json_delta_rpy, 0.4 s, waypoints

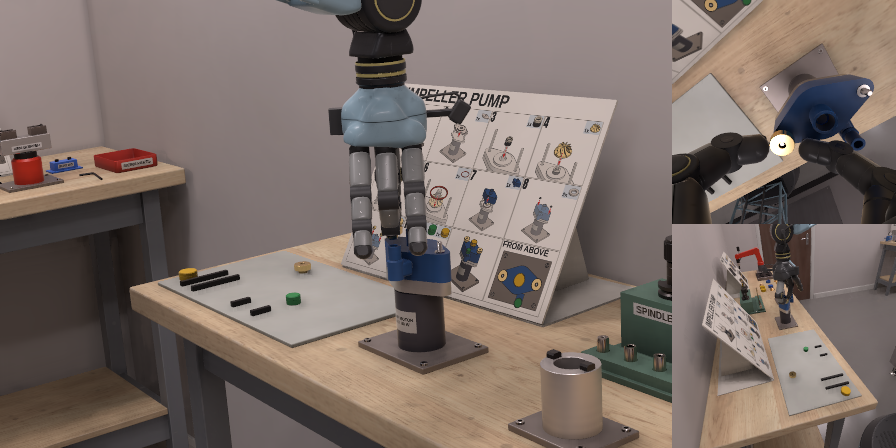R 670 -411 995, 0 0 -100, -36 -93 0, 27, tips 0 -26 158, 30 124 157, 0 24 159, -30 124 157. Base. Camera 226 -1652 1334, 28 93 -24, 95 -31 -8

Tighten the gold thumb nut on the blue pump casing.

{"arm": {"position": {"x": -0.8, "y": 0.2, "z": 0.8}, "rotation": {"roll": 0.0, "pitch": 0.0, "yaw": -0.1}, "grip": 0.11, "thumb": {"thumb_x": 0.0, "thumb_y": 5.0, "thumb_z": 0.0}, "index": {"index_x": 0.0, "index_y": 0.1, "index_z": -0.1}, "middle": {"middle_x": 0.0, "middle_y": -4.1, "middle_z": 0.5}, "ring": {"ring_x": 0.0, "ring_y": -0.2, "ring_z": 0.2}}}
